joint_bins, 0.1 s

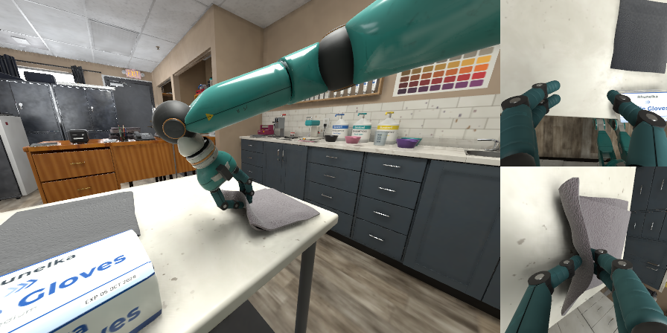R joints 90 50 -90 92 -107 102 -29, 488 -294 896, 0 -59 -80, 0 -80 59, 3, tips 0 -11 146, 12 8 149, -12 10 148. L joints 85 76 -47 104 -91 98 -42, 499 291 1116, 29 1 -96, 1 -100 0, 70, tips 0 44 146, 12 -42 147, -12 -43 147. Torso joints 478. Head -40 14. Camera 179 -60 1082, 74 -63 -25, -65 -76 0

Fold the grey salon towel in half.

130 124 127 127 130 129 131 0 128 128 128 128 128 128 128 128 128 129 128 128 128 128 128 128 141 128 128 128 128 128 128 128 128 128 128 128 128
